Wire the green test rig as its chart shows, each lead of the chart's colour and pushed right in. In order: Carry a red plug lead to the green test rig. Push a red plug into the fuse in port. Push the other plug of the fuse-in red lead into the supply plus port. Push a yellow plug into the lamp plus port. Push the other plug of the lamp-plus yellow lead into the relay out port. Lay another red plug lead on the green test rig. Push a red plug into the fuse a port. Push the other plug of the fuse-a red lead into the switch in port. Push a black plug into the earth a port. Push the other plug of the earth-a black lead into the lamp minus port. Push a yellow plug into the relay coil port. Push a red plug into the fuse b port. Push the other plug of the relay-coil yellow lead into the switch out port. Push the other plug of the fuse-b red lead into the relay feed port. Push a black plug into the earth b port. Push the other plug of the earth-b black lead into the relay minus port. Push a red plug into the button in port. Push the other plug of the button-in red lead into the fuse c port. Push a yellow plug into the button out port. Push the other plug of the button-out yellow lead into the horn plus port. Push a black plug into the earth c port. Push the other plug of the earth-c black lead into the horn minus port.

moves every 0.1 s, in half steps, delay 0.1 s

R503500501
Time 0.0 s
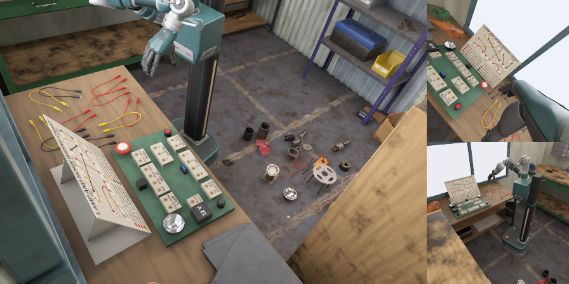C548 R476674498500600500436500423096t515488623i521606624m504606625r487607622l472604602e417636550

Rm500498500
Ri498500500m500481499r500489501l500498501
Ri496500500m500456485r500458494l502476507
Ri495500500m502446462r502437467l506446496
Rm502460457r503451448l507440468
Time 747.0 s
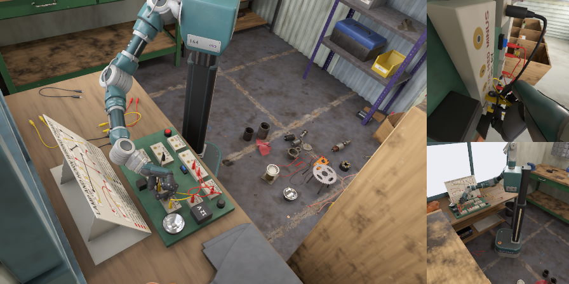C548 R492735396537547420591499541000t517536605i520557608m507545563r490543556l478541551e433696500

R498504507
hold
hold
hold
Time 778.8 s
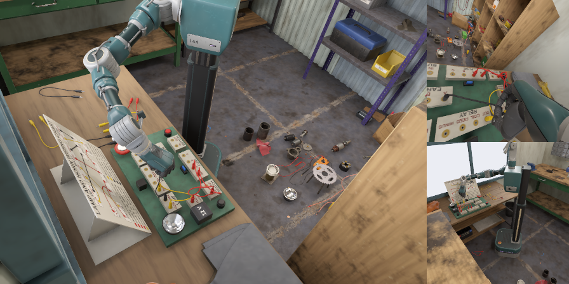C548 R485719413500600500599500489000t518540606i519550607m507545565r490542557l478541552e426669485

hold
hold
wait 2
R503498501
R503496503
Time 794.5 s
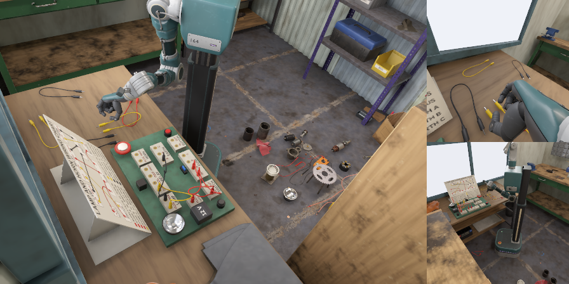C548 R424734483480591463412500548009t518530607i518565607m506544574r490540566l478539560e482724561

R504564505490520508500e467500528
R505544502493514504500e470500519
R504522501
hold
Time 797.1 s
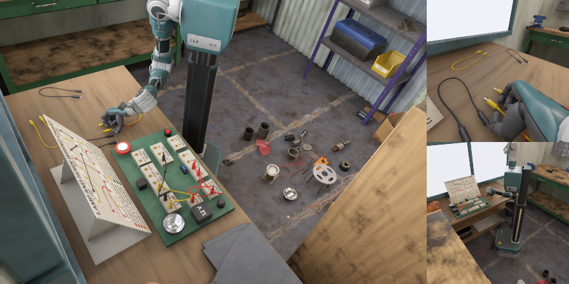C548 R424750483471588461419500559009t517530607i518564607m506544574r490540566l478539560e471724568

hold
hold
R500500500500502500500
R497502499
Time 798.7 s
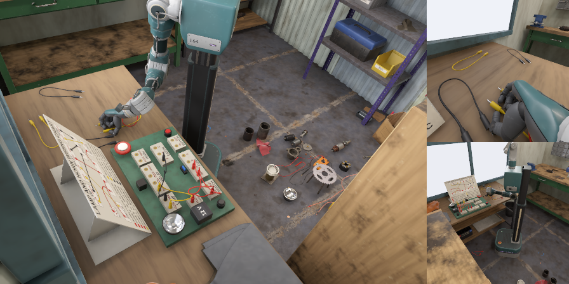C548 R422751482471587461420500560009t517530607i518564607m506544574r490540566l478539560e466724566

hold
hold
R502500499
hold
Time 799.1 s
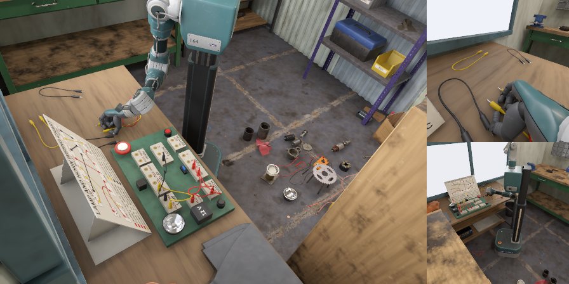C548 R422751482471588461420500560009t517530607i518564607m506544574r490540566l478539560e466724566

R502502499
hold
hold
hold
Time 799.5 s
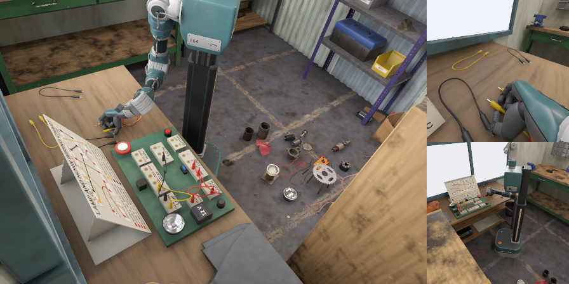C548 R422752482471587461420500560009t517530606i518564607m506544574r490540566l478539560e466724566

R502504499
Rt501499500
R503498501
R500498500t500498501
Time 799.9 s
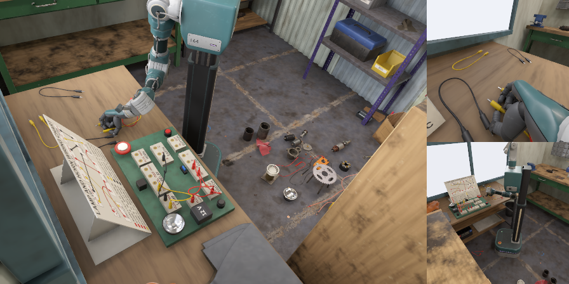C548 R422752481471587461420500560008t518531606i518564607m506544574r490540566l478539560e466724566

hold
Rt499500500
hold
hold
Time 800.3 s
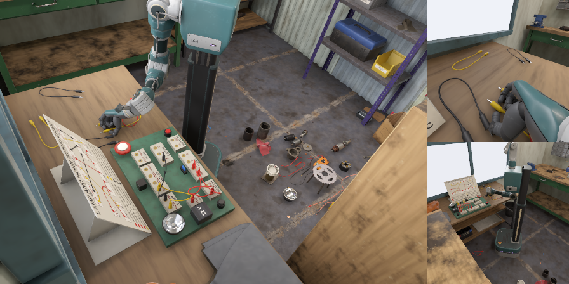C548 R422752481471588461420500560010t518529606i518564607m506544574r490540566l478539560e466724566

R503500501
Rt500502500i500498500
Rt500505500i500496500
Ri500496500
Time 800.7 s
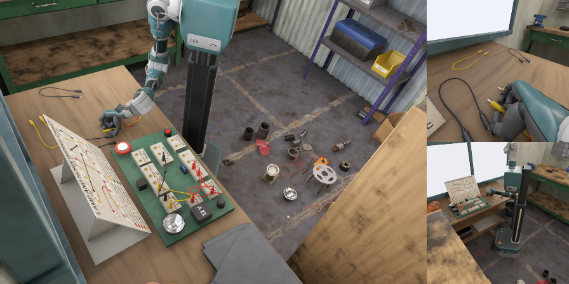C548 R422752481471588461420500560009t518530606i518564607m506544574r490540566l478539560e466724566

Ri501495500
Ri501495500
Ri500498500
R502500499t500500499i500499499m500500499
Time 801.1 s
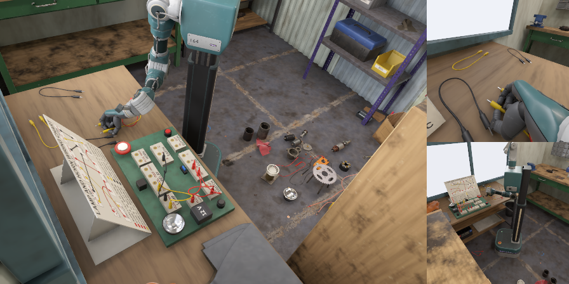C548 R422752481471588461420500560002t518534606i519559608m506544574r490540566l478539560e467724566

Rt500503497i500497497m500500497r500500497l501500498
hold
R502500499t500502499i500497499m500500497r500500497l501500497
Rm500500497r500500497
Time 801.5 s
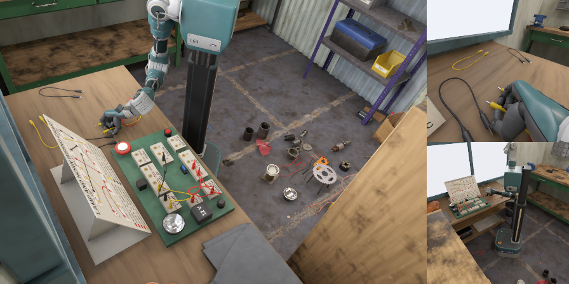C548 R422752481471588461420500560001t518535605i519558606m506544572r490540564l479539558e467724566

R500502500m500500497l500500497
Rt500502500m500500497r500500497
Ri501497499m500500497l500501498
Rt501503499i501496499m500500497r500501498l500501498
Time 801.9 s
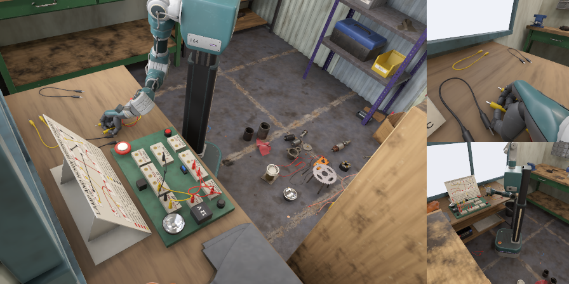C548 R422752481471587461420500560001t518535605i518558607m507544568r490540561l479539555e467724566

Rt501504499i501495499m500500497r500501498
Rt501505499i501495498r500501498l500501498
Rt501506498i501494497m500501498r500501498
hold
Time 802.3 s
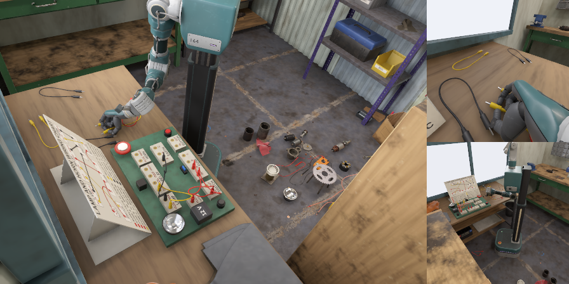C548 R422752481471587461420500560001t518535605i519557607m507544564r490541558l479540553e467724566

Rr499501499l500501499
Rt501507498i501493497r499501499
hold
hold
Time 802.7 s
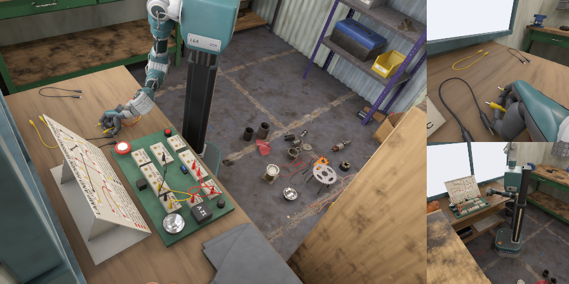C548 R422752481471587461420500560001t518535605i519557607m507545563r490542556l478542551e467724566

hold
R502488499501498497500
R502476499503496497500t501507497i501492496
R499458498505492496500
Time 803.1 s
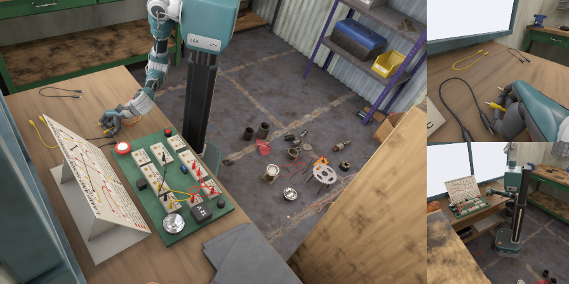C548 R422751481472588462420500559000t518536606i519557608m507545563r490542556l478542551e466724566

R499448498509486495500t501504499i500495497m500500499r500501499
R499448498511480494500t501503499i501496498r500501500
R502458499513476495500i501496498m500500501e463496498
R504466501513470495500r500500501l500500501
